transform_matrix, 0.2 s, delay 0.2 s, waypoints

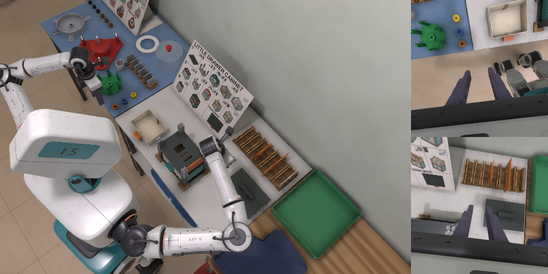R 525 -242 218, 44 -8 -89, -18 -98 0, 32. L 349 339 247, 0 0 -100, -18 -98 0, 44. Base. Camera 30 -464 1402, 37 26 -89, 65 -76 5
right matrix: 0.878 -0.182 0.443 0.525 -0.164 -0.983 -0.078 -0.242 0.450 -0.004 -0.893 0.218; gripper: 0.032
left matrix: 0.983 -0.182 0.003 0.349 -0.182 -0.983 0.004 0.339 0.002 -0.004 -1.000 0.247; gripper: 0.044
base: 0.000 0.000 0.000

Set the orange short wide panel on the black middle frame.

right matrix: 0.876 -0.188 0.445 0.624 -0.168 -0.982 -0.084 -0.329 0.453 -0.001 -0.891 0.198
left matrix: 0.983 -0.182 0.002 0.349 -0.182 -0.983 0.004 0.340 0.002 -0.004 -1.000 0.247
